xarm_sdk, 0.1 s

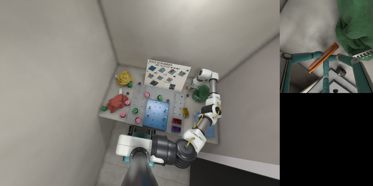R 658 -453 824, 0 0 -100, -99 -11 0, 8, tips 0 -17 197, -1 5 198, -8 4 196. Base. Camera 45 0 1919, 40 7 -92, 16 -99 -1
arm.set_servo_cartesian([657.8, -452.6, 823.7, -179.9, 0.1, -83.6])
arm.set_gripper_position(39)
arm.move_thumb(0.0, -16.5, 197.5)
arm.move_index(-1.0, 5.5, 198.0)
arm.move_middle(-8.4, 3.7, 196.3)
base.move(0.0, 0.0, 0.0)

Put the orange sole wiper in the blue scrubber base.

arm.set_servo_cartesian([652.4, -443.7, 865.8, -180.0, 0.1, -83.6])
arm.set_gripper_position(56)
arm.move_thumb(0.0, 1.4, 191.8)
arm.move_index(-21.4, -12.1, 186.0)
arm.move_middle(9.6, -5.3, 189.0)
base.move(-0.1, 0.0, 0.0)
